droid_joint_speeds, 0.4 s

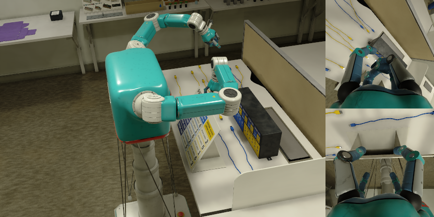R joints 84 21 -67 90 -91 93 46, 398 13 1031, -8 5 -100, -79 -62 3, 80, tips 0 -47 123, 47 0 123, 0 47 123, -47 0 123. L joints 69 81 -50 115 -110 75 53, 531 343 1174, 64 0 -77, 77 0 64, 0, tips 0 -15 98, 18 0 123, 0 15 77, -18 0 123. Torso joints 511. Base. Camera -98 -1352 2014, 13 80 -58, 98 -21 -7

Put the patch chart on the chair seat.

[0.05, -0.30, -0.06, -0.34, 0.07, 0.04, -0.18, 0.36, 0.000, 0.000, 0.000, 0.000, 0.000, 0.000, 0.000, 0.000, 0.000, 0.000, 0.000, 0.000, 0.00, 0.00, 0.00, 0.00, 0.00, 0.00, 0.00, 1.00, 0.000, 0.000, 0.000, 0.000, 0.000, 0.000, 0.000, 0.000, 0.000, 0.000, 0.000, 0.000, 0.000, 0.000, 0.000, 0.000]
